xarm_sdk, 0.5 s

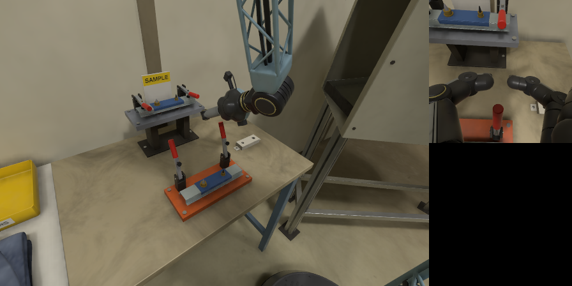R 705 -103 224, 79 -23 -57, -29 -96 0, 19, tips 0 -22 157, 30 125 157, 0 20 160, -30 124 157. Base. Camera 334 421 583, 45 -65 -62, -80 -60 5
arm.set_servo_cartesian([705.0, -103.0, 224.4, 180.0, -55.3, -16.6])
arm.set_gripper_position(108)
arm.move_thumb(0.0, -22.4, 157.5)
arm.move_index(30.3, 124.5, 157.2)
arm.move_middle(0.0, 20.3, 159.9)
arm.move_ring(-30.3, 124.4, 157.1)
base.move(0.0, 0.0, 0.0)

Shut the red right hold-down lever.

arm.set_servo_cartesian([672.4, -96.8, 187.4, 179.9, -54.1, -17.0])
arm.set_gripper_position(20)
arm.move_thumb(0.0, -15.3, 157.5)
arm.move_index(30.3, 123.7, 157.8)
arm.move_middle(0.0, 10.8, 160.0)
arm.move_ring(-30.3, 123.9, 157.7)
base.move(0.1, 0.0, 0.0)
